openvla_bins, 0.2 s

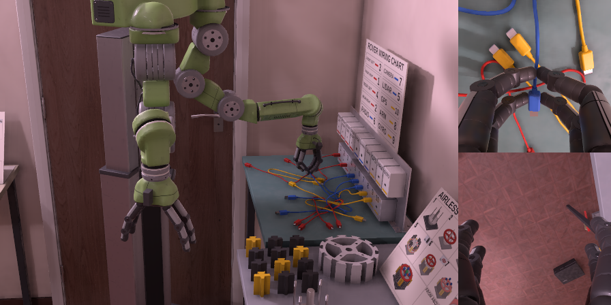R -159 190 1301, -1 93 37, 96 12 -27, 126, tips 18 -74 147, 18 74 147, -18 74 147, -18 -74 147. L 302 66 2224, 0 94 35, -95 11 -29, 0, tips 18 8 144, 18 -5 143, -18 -13 145, -18 13 146. Base. Camera 918, 1 -93 -37

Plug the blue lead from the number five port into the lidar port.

128 128 128 128 128 128 255 128 128 128 128 128 128 128 128 128 128 128 128 128 128 128 128 128 128 0 128 129 129 128 126 129 128 126 129 128 129 129 128 128 128
